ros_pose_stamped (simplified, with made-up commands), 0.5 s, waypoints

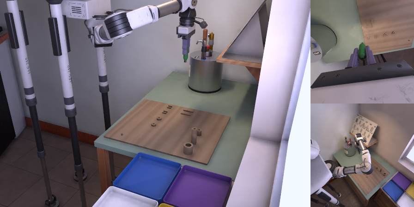R 646 77 299, 0 -1 -100, 1 -100 1, 21. Base. Camera 1095 -1257 741, -37 81 -46, 91 41 0
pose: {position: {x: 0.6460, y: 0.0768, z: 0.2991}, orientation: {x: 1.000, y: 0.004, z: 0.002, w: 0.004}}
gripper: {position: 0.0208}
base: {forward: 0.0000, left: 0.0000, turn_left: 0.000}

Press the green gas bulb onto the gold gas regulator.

pose: {position: {x: 0.6130, y: 0.2634, z: 0.3602}, orientation: {x: 1.000, y: 0.004, z: 0.000, w: -0.002}}
gripper: {position: 0.0086}
